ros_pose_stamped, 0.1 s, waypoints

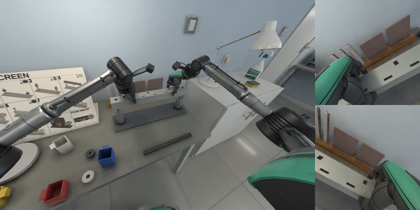R 614 -316 164, 0 17 -99, 100 3 0, 26, tips 15 17 124, 15 72 126, 6 45 63, -10 43 56, -22 42 51. L 606 -98 164, 1 -17 -99, -100 -3 0, 26, tips 15 -18 124, 15 -73 125, 6 -45 63, -10 -42 56, -21 -41 51. Base. Head -22 30. Camera 174 -34 493, 68 -32 -65, -37 -93 8
right_pose: {position: {x: 0.6138, y: -0.3162, z: 0.1640}, orientation: {x: -0.692, y: -0.717, z: -0.060, w: 0.061}}
right_gripper: {position: 0.0262}
right_thumb: {thumb_x: 0.0151, thumb_y: 0.0174, thumb_z: 0.1242}
right_index: {index_x: 0.0154, index_y: 0.0723, index_z: 0.1255}
right_middle: {middle_x: 0.0065, middle_y: 0.0450, middle_z: 0.0627}
right_ring: {ring_x: -0.0098, ring_y: 0.0425, ring_z: 0.0560}
right_little: {little_x: -0.0220, little_y: 0.0416, little_z: 0.0506}
left_pose: {position: {x: 0.6065, y: -0.0977, z: 0.1637}, orientation: {x: 0.715, y: -0.694, z: 0.062, w: 0.060}}
left_gripper: {position: 0.0261}
left_thumb: {thumb_x: 0.0152, thumb_y: -0.0177, thumb_z: 0.1243}
left_index: {index_x: 0.0154, index_y: -0.0726, index_z: 0.1254}
left_middle: {middle_x: 0.0064, middle_y: -0.0449, middle_z: 0.0626}
left_ring: {ring_x: -0.0100, ring_y: -0.0425, ring_z: 0.0561}
left_little: {little_x: -0.0214, little_y: -0.0414, little_z: 0.0509}
base: {forward: 0.0000, left: 0.0000, turn_left: 0.000}
head: {pan: -0.383, tilt: 0.525}

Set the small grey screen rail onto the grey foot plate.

right_pose: {position: {x: 0.6130, y: -0.3171, z: 0.1630}, orientation: {x: -0.692, y: -0.717, z: -0.061, w: 0.061}}
right_gripper: {position: 0.0120}
right_thumb: {thumb_x: 0.0156, thumb_y: 0.0410, thumb_z: 0.1185}
right_index: {index_x: 0.0182, index_y: 0.0496, index_z: 0.1194}
right_ring: {ring_x: -0.0099, ring_y: 0.0427, ring_z: 0.0558}
right_little: {little_x: -0.0216, little_y: 0.0417, little_z: 0.0510}
left_pose: {position: {x: 0.6062, y: -0.0975, z: 0.1627}, orientation: {x: 0.717, y: -0.692, z: 0.064, w: 0.059}}
left_gripper: {position: 0.0110}
left_thumb: {thumb_x: 0.0172, thumb_y: -0.0406, thumb_z: 0.1192}
left_index: {index_x: 0.0182, index_y: -0.0490, index_z: 0.1185}
left_middle: {middle_x: 0.0064, middle_y: -0.0449, middle_z: 0.0625}
left_ring: {ring_x: -0.0095, ring_y: -0.0413, ring_z: 0.0573}
left_little: {little_x: -0.0208, little_y: -0.0406, little_z: 0.0515}
head: {pan: -0.379, tilt: 0.526}
